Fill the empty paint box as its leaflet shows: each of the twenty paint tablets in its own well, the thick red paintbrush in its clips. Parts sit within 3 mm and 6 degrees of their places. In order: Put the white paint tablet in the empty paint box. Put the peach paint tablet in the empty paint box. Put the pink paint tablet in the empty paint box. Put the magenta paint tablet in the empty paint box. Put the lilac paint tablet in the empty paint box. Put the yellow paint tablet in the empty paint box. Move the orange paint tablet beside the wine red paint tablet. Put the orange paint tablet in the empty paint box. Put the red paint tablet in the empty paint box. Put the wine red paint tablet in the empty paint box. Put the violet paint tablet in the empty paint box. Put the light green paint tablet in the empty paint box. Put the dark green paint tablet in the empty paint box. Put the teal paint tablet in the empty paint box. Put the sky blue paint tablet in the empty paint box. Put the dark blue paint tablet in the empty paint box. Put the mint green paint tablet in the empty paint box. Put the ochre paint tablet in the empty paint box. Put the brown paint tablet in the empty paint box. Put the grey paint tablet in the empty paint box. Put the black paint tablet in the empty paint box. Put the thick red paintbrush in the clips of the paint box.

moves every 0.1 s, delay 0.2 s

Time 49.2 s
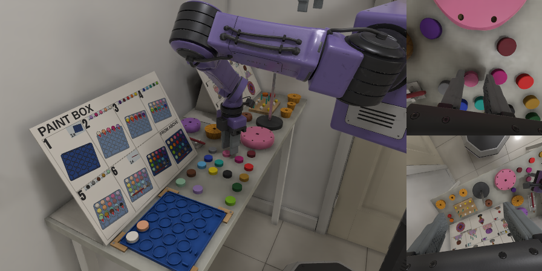C530 R586533505500600500431500427094e670482504 L523634459500600500552500415034e499529396

L497508502
L497506501
L498504501
hold
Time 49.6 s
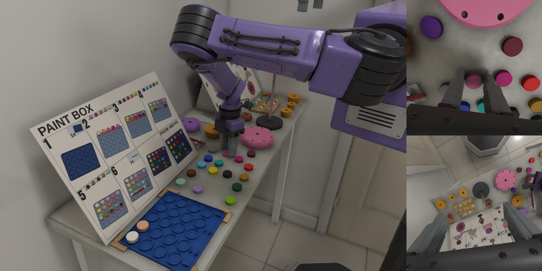C530 R585533505500600500431500427094e670482504 L522637460500600500552500415034e499530397

L499501500
hold
L499500500500500500496
L500500500
L500500500500500500496
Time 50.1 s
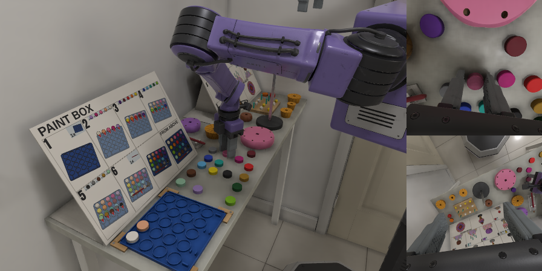C530 R585533505500600500431500427094e670482504 L521637460500600500552500415034e499531397

hold
L500500500500500500496
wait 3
L501494499
L500488498
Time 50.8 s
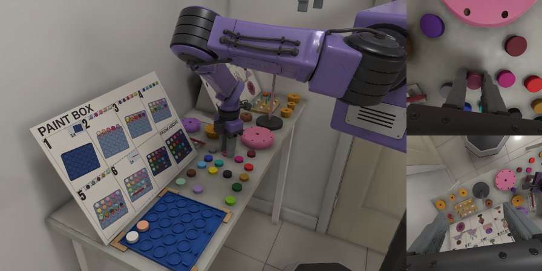C530 R585533505500600500431500427094e670482504 L521637460500600500552500415027e499531397

L498482496
L494479493
L489481485500501500500
L483484477500502500500
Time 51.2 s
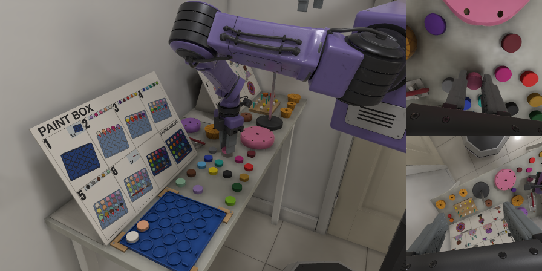C530 R585533505500600500431500427094e670482504 L521633459500600501552500415027e499529395

L479489469499503500500
L476492463499504500500
L473494459499505500500
L471494457500505500500
